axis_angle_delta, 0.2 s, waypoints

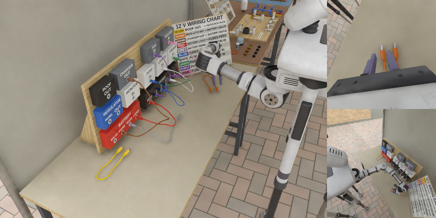R 604 -330 50, -29 36 -89, 78 63 0, 30. Base. Camera 145 1166 1051, 39 -69 -61, -88 -46 -4

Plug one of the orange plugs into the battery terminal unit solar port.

position: 0.1 0.1 -0.5; rotation: 0.33 0.43 -0.84 1.1
